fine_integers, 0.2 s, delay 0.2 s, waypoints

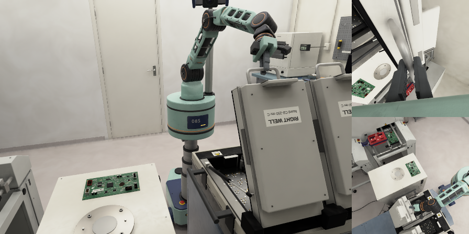R 826 -4 1386, 67 -35 -66, 70 -1 71, 11. Camera 1481 -463 1523, -91 22 -35, 24 97 -3
82590,-389,138626,17654,15078,3975,1066

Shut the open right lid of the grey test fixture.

80367,-926,137626,17659,15064,3989,0
